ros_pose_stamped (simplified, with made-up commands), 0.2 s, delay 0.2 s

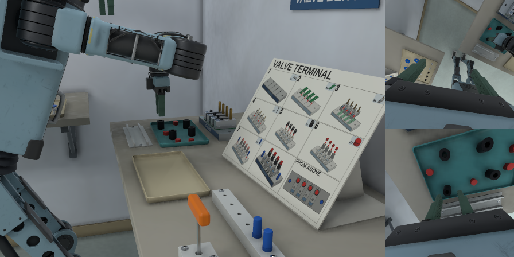R 422 9 67, 0 -1 -100, -22 -98 1, 37. L 330 280 391, 0 0 -100, 0 -100 0, 110. Base. Camera -52 -1196 381, 42 86 -28, 90 -44 -1
right_pose: {position: {x: 0.4220, y: 0.0090, z: 0.0668}, orientation: {x: 0.994, y: -0.109, z: -0.002, w: 0.003}}
right_gripper: {position: 0.0373}
left_pose: {position: {x: 0.3301, y: 0.2797, z: 0.3905}, orientation: {x: -1.000, y: 0.000, z: 0.000, w: 0.000}}
left_gripper: {position: 0.1100}
base: {forward: 0.0000, left: 0.0000, turn_left: 0.000}

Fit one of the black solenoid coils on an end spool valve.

right_pose: {position: {x: 0.4230, y: 0.0141, z: 0.0605}, orientation: {x: 0.995, y: -0.099, z: -0.001, w: -0.001}}
left_pose: {position: {x: 0.3300, y: 0.2790, z: 0.3907}, orientation: {x: -1.000, y: 0.000, z: 0.000, w: 0.000}}
